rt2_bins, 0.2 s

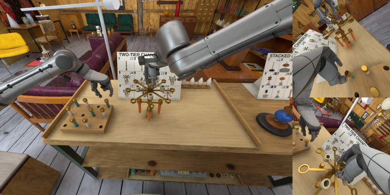R 555 1 1040, -1 0 -100, 94 35 -1, 19, tips 15 32 134, 27 68 136, 6 67 135, -11 46 60. L 582 245 938, 0 0 -100, -26 97 0, 21, tips 14 -25 135, 16 -78 136, 7 -47 80, -11 -44 71. Base. Camera 139 4 1335, 74 3 -67, 4 -100 0

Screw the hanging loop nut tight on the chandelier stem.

0 129 129 128 128 127 45 244 128 128 128 128 128 128 128 128 128 128 128 128 128 128 128 128 128 128 203 128 128 128 128 128 128 128 128 128 128 128 128 128 128 128
